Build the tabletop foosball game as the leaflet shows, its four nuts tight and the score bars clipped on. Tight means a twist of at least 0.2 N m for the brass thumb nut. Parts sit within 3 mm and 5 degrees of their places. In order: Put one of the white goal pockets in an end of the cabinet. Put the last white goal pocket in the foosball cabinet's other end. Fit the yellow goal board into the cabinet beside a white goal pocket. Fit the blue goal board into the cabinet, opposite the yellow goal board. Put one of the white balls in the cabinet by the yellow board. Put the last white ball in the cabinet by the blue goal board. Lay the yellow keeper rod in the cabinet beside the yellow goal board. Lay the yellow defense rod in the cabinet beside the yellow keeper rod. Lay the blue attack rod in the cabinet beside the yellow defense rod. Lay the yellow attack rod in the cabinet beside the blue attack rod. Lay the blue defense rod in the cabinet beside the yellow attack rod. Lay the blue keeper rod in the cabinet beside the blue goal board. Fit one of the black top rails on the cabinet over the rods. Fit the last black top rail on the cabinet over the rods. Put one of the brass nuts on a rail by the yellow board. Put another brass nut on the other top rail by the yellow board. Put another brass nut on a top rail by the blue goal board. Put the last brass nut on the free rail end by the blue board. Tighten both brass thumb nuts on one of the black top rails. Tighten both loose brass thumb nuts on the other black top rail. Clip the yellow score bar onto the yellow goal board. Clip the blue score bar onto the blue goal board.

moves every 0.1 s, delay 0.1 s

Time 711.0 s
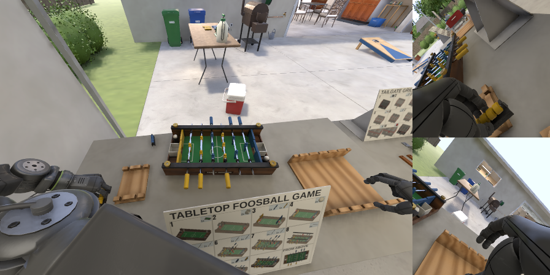C548 R618599285501591541503459591046t513510604i520568605m505569605r492534555l482532550e614553174 L404630297500600500402500479009t513472604i519450605m505450604r491464547l481465543e379533244

L551472550500505500500t501488496
L558483555500506500500t500490497i499505499m499507497
L561491557500506499500t500491497i499504499
L563494558501506499500t500492498m500506497l500500499
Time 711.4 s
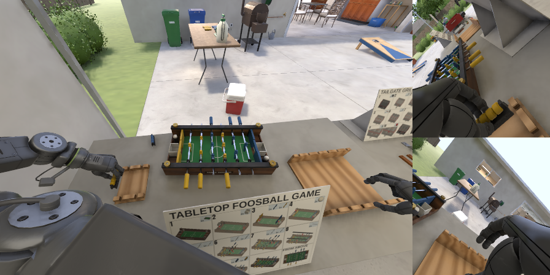C548 R618599285501591541503459591046t513510604i520568605m505569605r492534555l482532550e614553174 L418619311499600499401499484009t513471604i520450605m505450605r491464547l481465543e378531254

L564496559501505499500t500493498
L565496561501505499500i500503499m500505497
L564495562501505499500t500494498i500502499m500504498
L563494563501505499500l501500501
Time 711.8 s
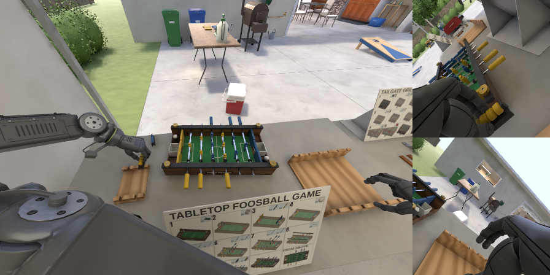C548 R618599285501591541503459591046t513510604i520568605m505569605r492534555l482532550e614553174 L438618329499600499400499491009t513472604i519450605m506450605r491464547l481465542e379541275

L562496562501505499500
L559502557501505499500t501491498i500503499m499505498
L550515546501504500500t501489497i499504499m499506497
L538525533502503500500t501488497i499505499m499507497
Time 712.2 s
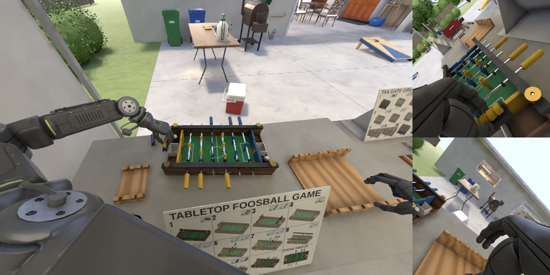C548 R618599285501591541503459591046t513510604i520568605m505569605r492534555l482532550e614553173 L458617349500600499400500497010t513472604i520450605m506450605r491464547l482465543e387561296

L522531519t501490497
L510529509t500491497i500504498m500506497
L503520503t500493498i500503499m500505498
Lt500495498i500502499m500504498
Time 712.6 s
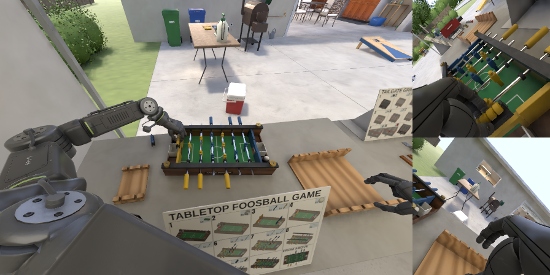C548 R618599285501591541503459591046t513510604i520568605m505569605r492534555l482532550e614553173 L467625358500600499400500500009t513472604i519450605m505450605r491464547l482465543e396572305

hold
Lr500500501
Lt501492498i499503499m500505498
Lt501488496i499505498m499506497
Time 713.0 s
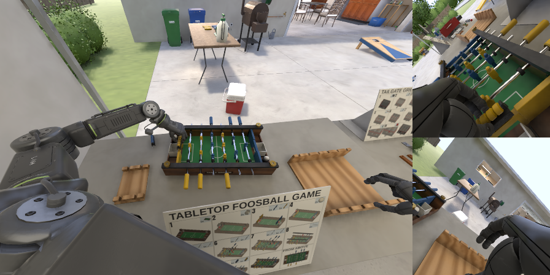C548 R618599285501591541503459591046t513510604i520568605m505569605r492534555l482532550e614553173 L467628358500600500400500500010t513473604i520450605m505450604r491464547l482465543e397573305

Lt501486496m499507497r500500499
L499499499
Li499506499m500508497
Lt501488496
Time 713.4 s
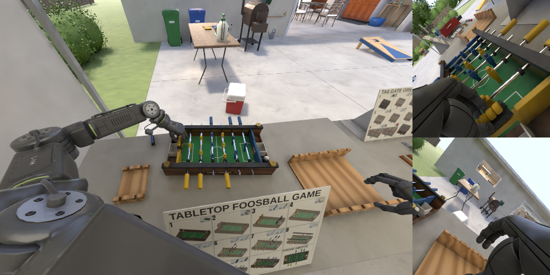C548 R618599285501591541503459591046t513510604i520568605m505569605r492534555l482532550e614553173 L467628358500600500400500500009t513472604i519450605m505450605r492464547l482465543e397573305

L499499499t501490497i499505499m500507497l500500499
Lt501492498i500504499m500506497
Lt500495499i500502499m500505498
Lt500497499i500501499m500503498r500500501l500500501
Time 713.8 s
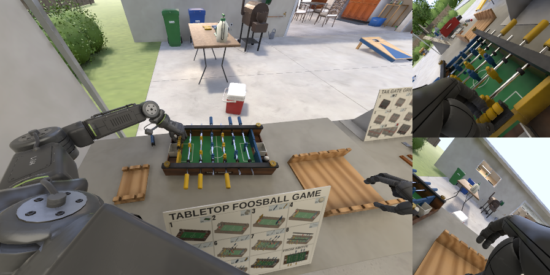C548 R618599285501591541503459591046t513510604i520568605m505569605r492534555l482532550e614553173 L467628358500600500400500500009t513472604i519450606m505450605r492464547l482465543e397573305

Lt500498499m499502499r500500502l501501502
L500501498m499501500r500501503l501501503
L501503497t500495499m500502500r500501503
L501505497500499500500t501490497i500503499m500504498r500500501
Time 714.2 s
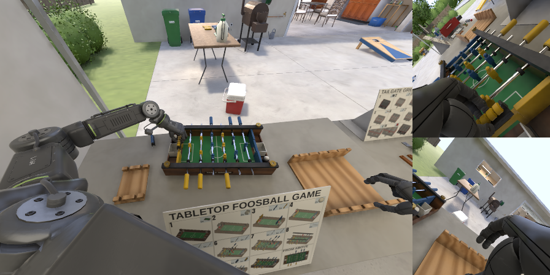C548 R618599285501591541503459591046t513510604i520568605m505569605r492534555l482532550e614553173 L467628358500600500400500500011t513473604i520450605m505450605r492465549l482466544e397573305

L500507498t501488497i499504499m500505498r500499499l500500499
L500508499t500490497r500500498
L499508499t500491498r500500498l500500498
L500507499t500493498i500504499r500499498
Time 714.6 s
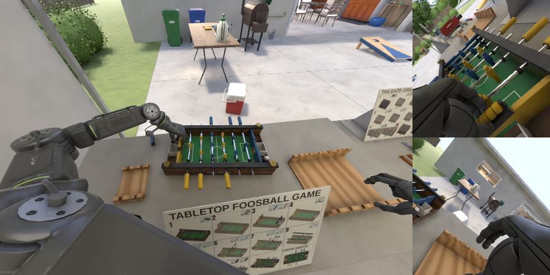C548 R618599285501591541503459591046t513510604i520568605m505569605r492534555l482532550e614553173 L467630358500600500400500499009t513472604i519450605m505450605r492465549l482466545e397574305

L500506498t500494498i500503499m500504498l500499499
L500504499t500496499i500502500
L500503499t500496499i500501500m500502499r500501501l500500501
Lr500501502
